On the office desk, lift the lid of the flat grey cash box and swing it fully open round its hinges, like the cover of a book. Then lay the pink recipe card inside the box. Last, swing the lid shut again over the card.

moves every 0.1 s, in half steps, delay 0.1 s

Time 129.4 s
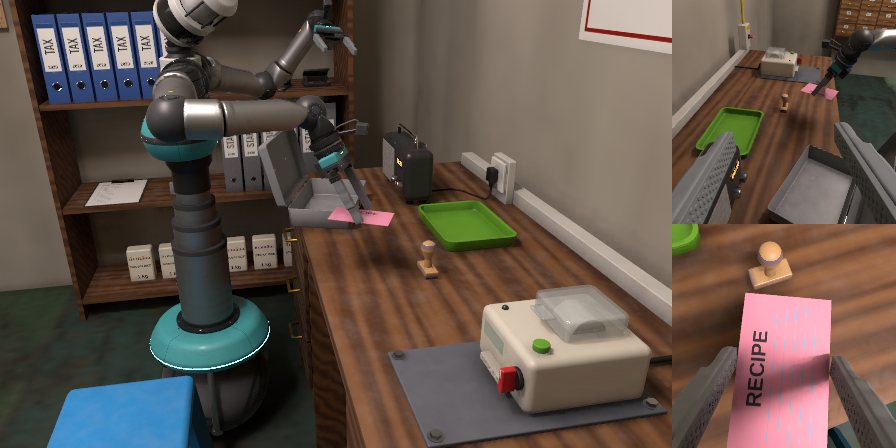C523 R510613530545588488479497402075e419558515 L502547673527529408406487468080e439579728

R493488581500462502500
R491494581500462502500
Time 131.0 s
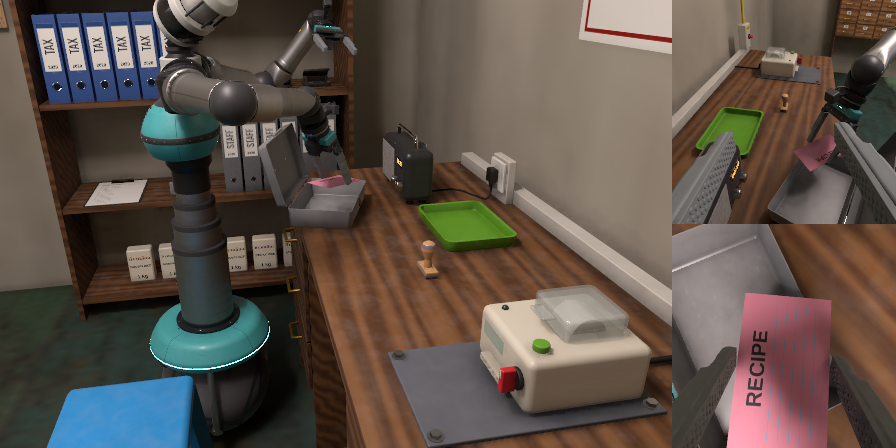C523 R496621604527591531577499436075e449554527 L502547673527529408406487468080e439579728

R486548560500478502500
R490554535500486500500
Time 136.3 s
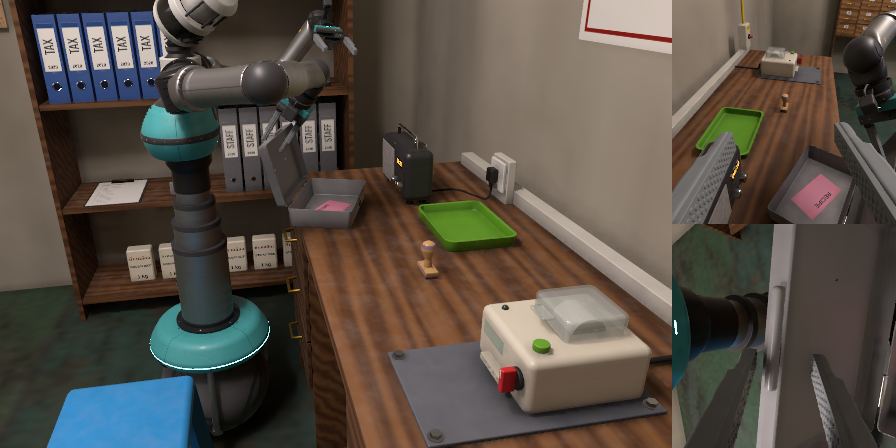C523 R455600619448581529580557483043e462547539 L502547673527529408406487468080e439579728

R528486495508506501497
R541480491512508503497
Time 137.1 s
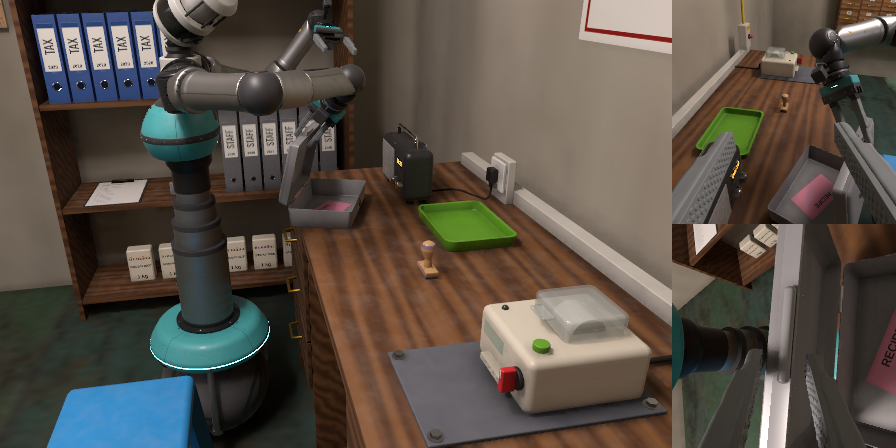C523 R478596614449569551574566484033e460551536 L502547673527529408406487468080e439579728

R583534483519516504500
R577546486519518506505
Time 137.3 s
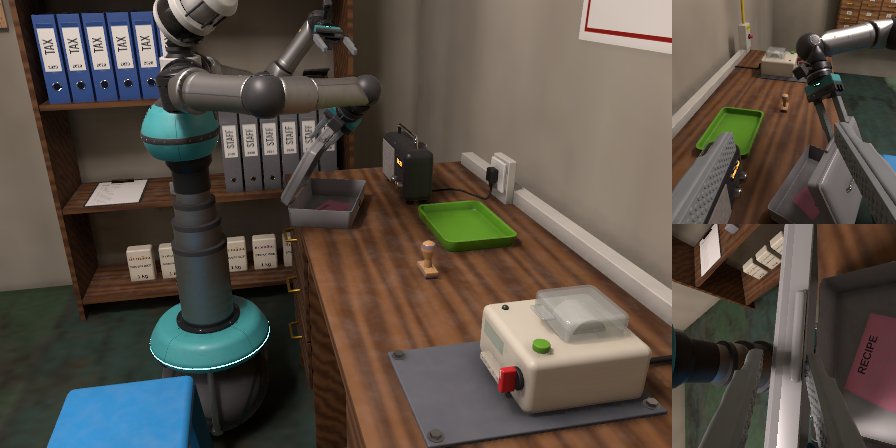C523 R490599612452563561571569485038e463556539 L502547673527529408406487468080e439579728

R565558489519518506500
R555566490519518506500
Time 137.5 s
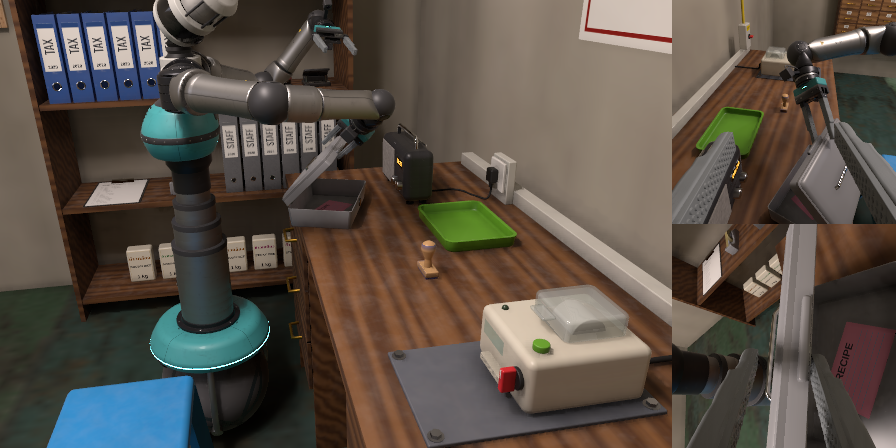C523 R496603611454558567569571486041e464558541 L502547673527529408406487468080e439579728

R549570491519518506500
R544572493517518504500
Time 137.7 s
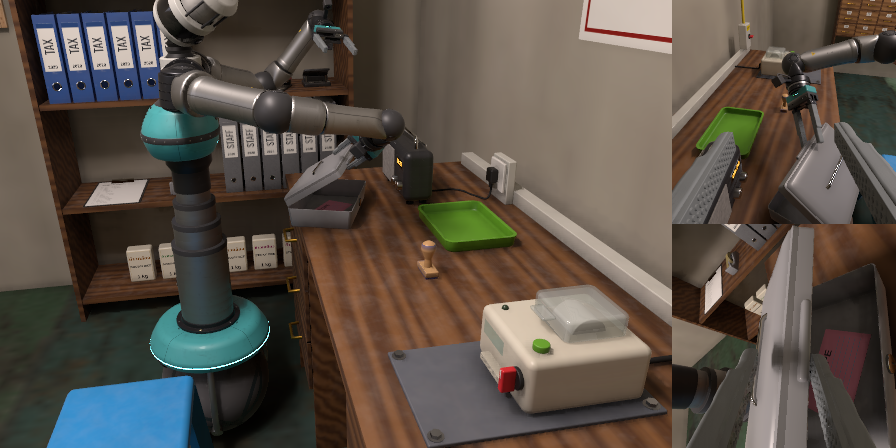C523 R503612609458551575565575487041e467567545 L502547673527529408406487468080e439579728

R530564497515516504500
R518550498511512505505
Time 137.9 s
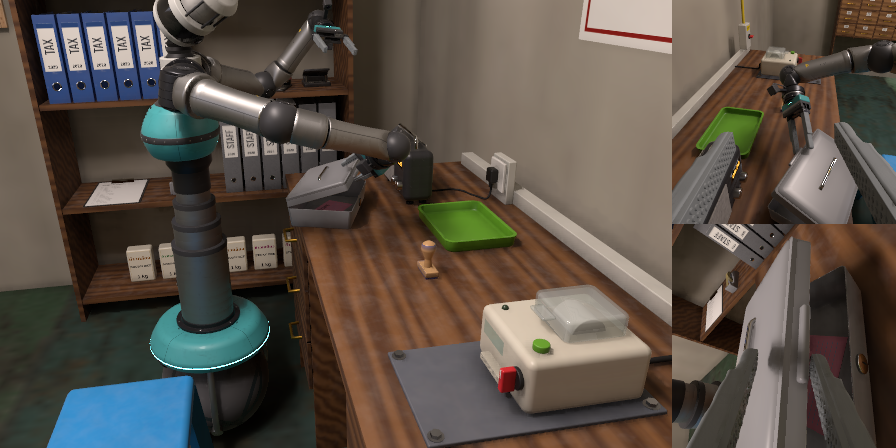C523 R508620608462545581563576487042e468573549 L502547673527529408406487468080e439579728

R508534499506508503500
R502522500504506502500
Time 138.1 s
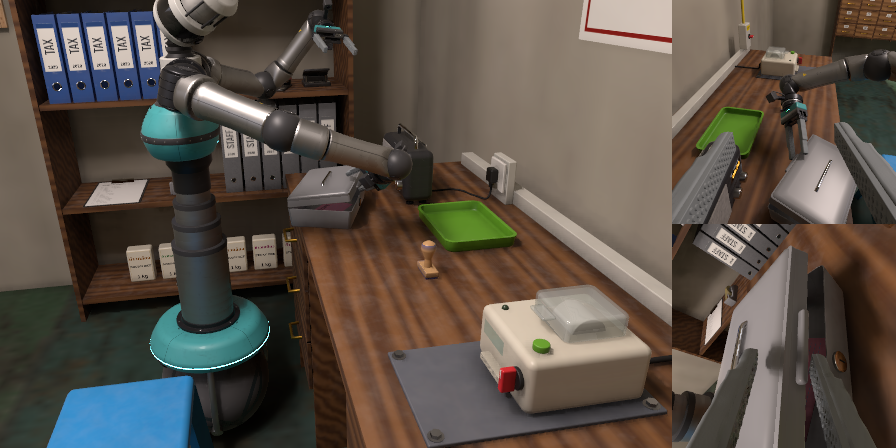C523 R509625608464542584561578487047e468576551 L502547673527529408406487468080e439579728

R498516500504504500500
R498512500502502500500
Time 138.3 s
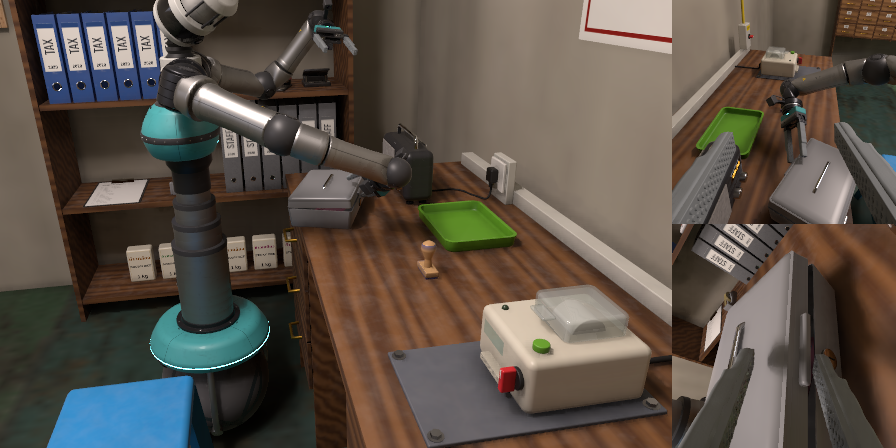C523 R510627608466541585561578487047e468577551 L502547673527529408406487468080e439579728

hold
R498500502
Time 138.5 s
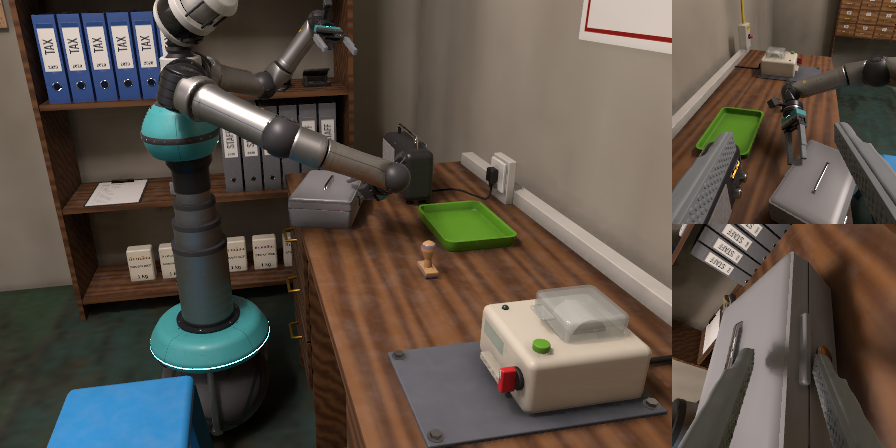C523 R510628608467540585561578487047e468578551 L502547673527529408406487468080e439579728

hold
hold
R508498499500500502504
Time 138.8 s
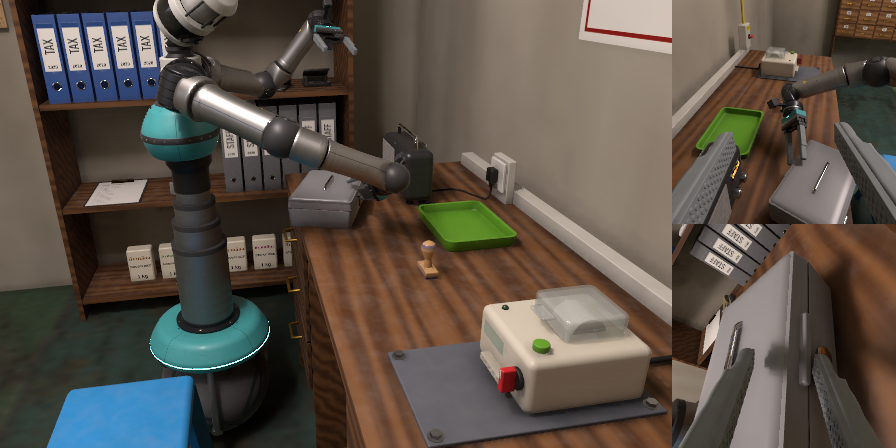C523 R509628608467540585561578487047e468578551 L502547673527529408406487468080e439579728

R516494496502500502516
R521476494
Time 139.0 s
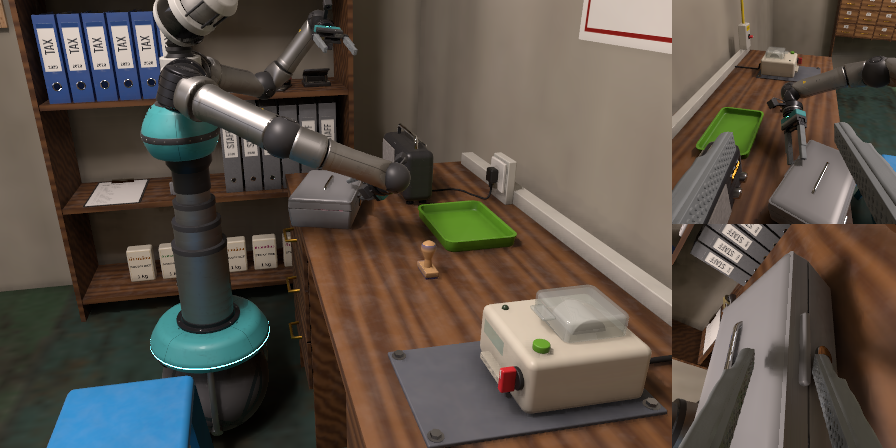C523 R510628608466540585560579487048e468578552 L502547673527529408406487468080e439579728

R523456491500500500514
R514436484
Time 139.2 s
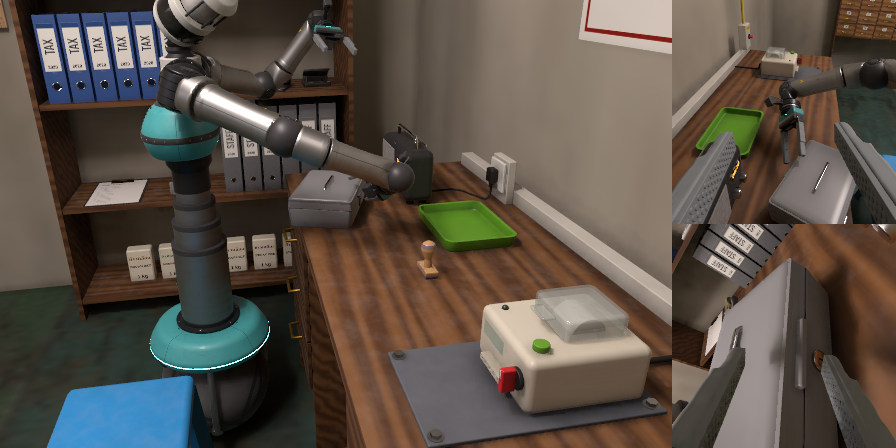C523 R512626608466539586560579488063e470578554 L502547673527529408406487468080e439579728

R502422480500498500507
R491416475e485448455
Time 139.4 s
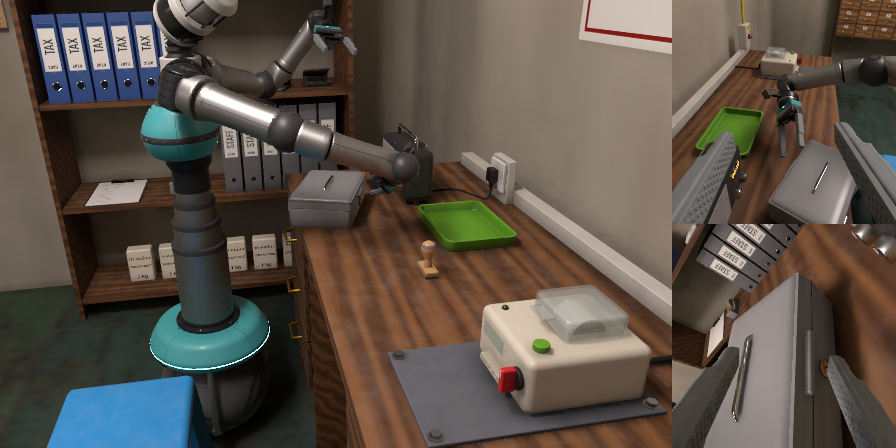C523 R514620606466539586560579488071e470575554 L502547674527528408406487468080e439579728

R487418475500500500500
R488436479
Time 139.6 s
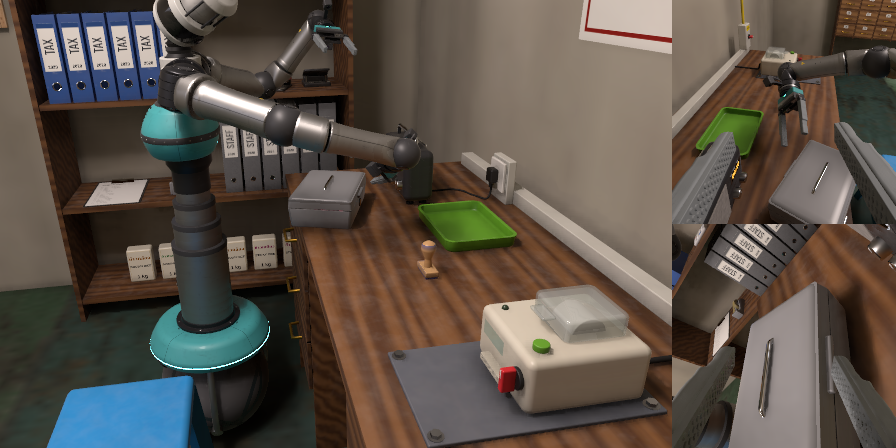C523 R513611604466539585560579488078e469569549 L502547673527528408406487468080e439579728

R491458487
R495480494
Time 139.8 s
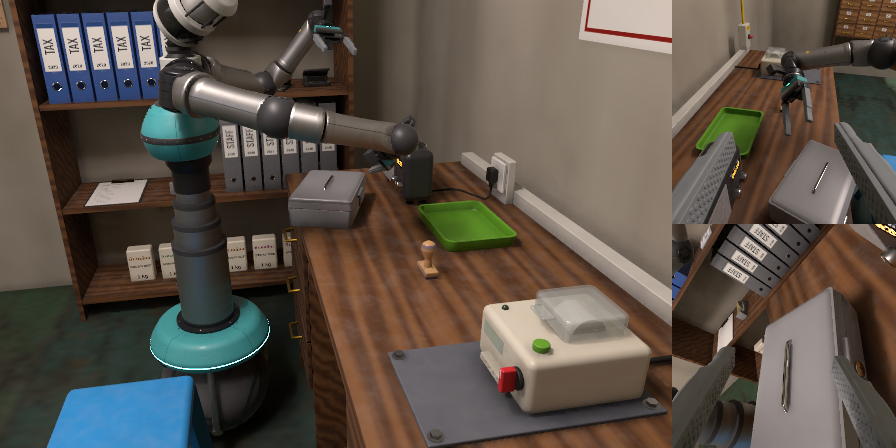C523 R512603601466539585560579487078e467565544 L502547673527528408406487468080e439579728

hold
hold
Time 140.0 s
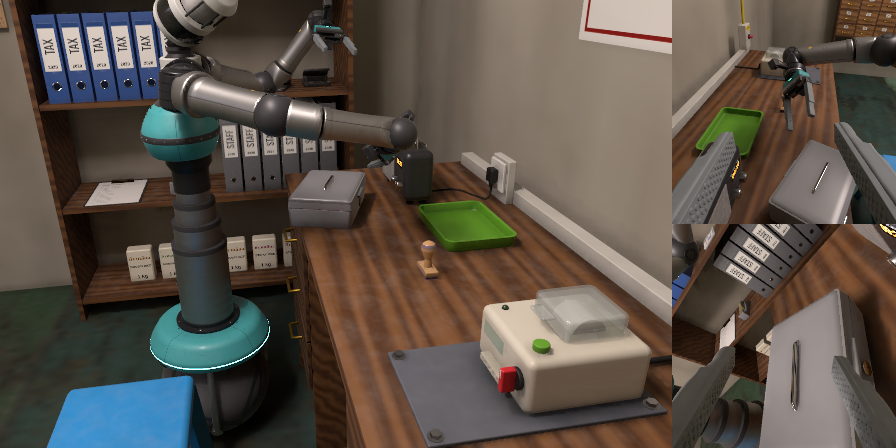C523 R511601601466539585560579488078e466564543 L502547673527528408406487468080e439579728

hold
R500500500
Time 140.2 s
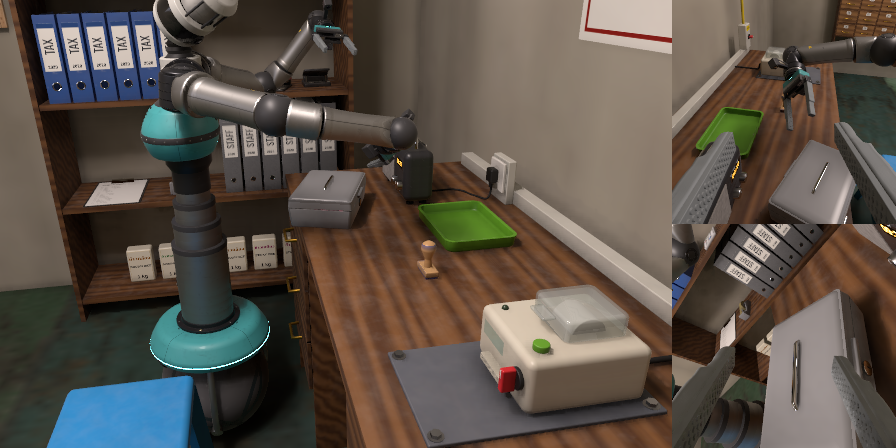C523 R511600600466539585560579488078e466564543 L502547673527529408406487468080e439579728

hold
hold
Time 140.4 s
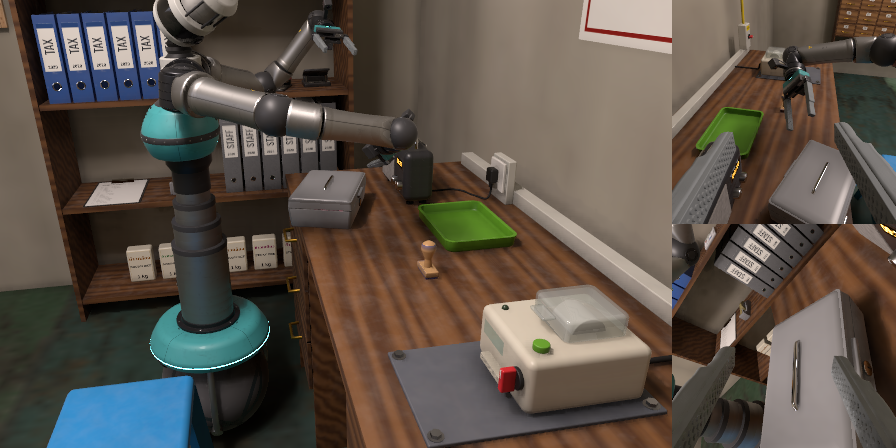C523 R511600600466539585560579488078e466564543 L502547673527529408406487468080e439579728

hold
hold
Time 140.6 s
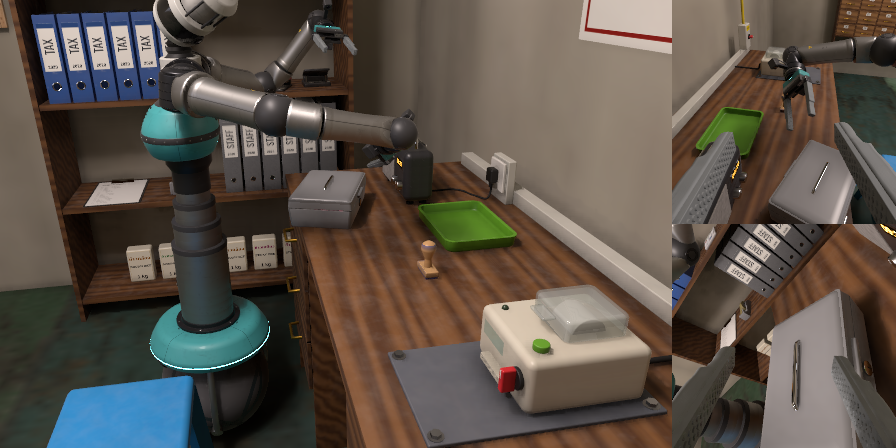C523 R511600600466539586560579488078e466564543 L502547673527529408406487468080e439579728

hold
hold
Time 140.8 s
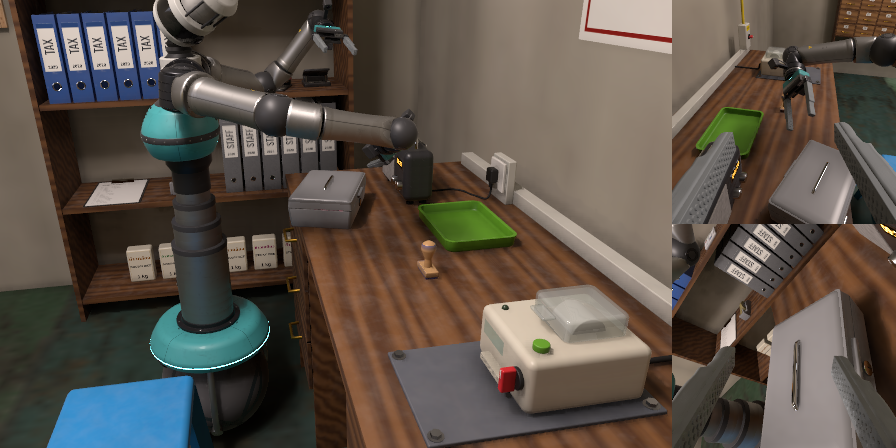C523 R511600600466539586560579488078e466564543 L502547673527529408406487468080e439579728

done
